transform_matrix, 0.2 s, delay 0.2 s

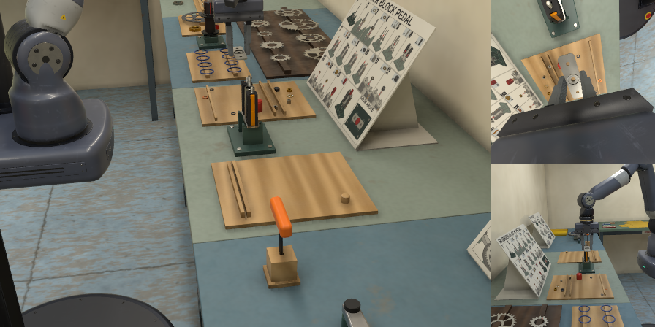R 480 160 1020, 0 0 -100, -100 0 0, 28. Base. Camera 295 -1205 1456, 13 87 -47, 99 -15 -2
matrix: 0.000 -1.000 0.002 0.480 -1.000 0.000 0.003 0.160 -0.003 -0.002 -1.000 1.020; gripper: 0.028
base: 0.000 0.000 0.000

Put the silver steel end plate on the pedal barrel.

matrix: 0.006 -1.000 -0.004 0.483 -1.000 -0.006 -0.003 0.085 0.003 0.004 -1.000 1.043; gripper: 0.024
